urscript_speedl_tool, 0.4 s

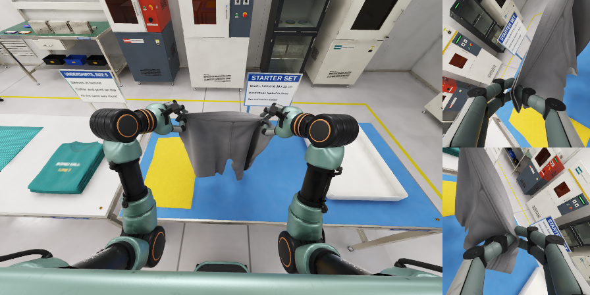R 147 376 423, -36 54 76, 42 -64 65, 0, tips 0 -10 143, 12 5 143, -12 6 144. L -126 372 427, 40 54 74, 39 63 -67, 0, tips 0 5 142, 12 -8 145, -12 -7 145. Base. Head 1 51. Camera 898, 0 78 62, 100 0 0

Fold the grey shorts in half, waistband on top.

speedl(in_tool([-0.002, 0.001, 0.001, 0.00, 0.00, 0.00]), a=5) # right
rq_move(255) # right
set_thumb([0.000, 0.000, 0.000]) # right
set_index([0.000, 0.000, 0.000]) # right
set_middle([0.000, 0.000, 0.000]) # right
speedl(in_tool([0.002, 0.000, 0.002, 0.00, 0.00, 0.00]), a=5) # left
rq_move(255) # left
set_thumb([0.000, 0.000, 0.000]) # left
set_index([0.000, 0.000, 0.000]) # left
set_middle([0.000, 0.000, 0.000]) # left
set_base([-0.239, -0.144, -0.008])
set_head([0.00, 0.00])
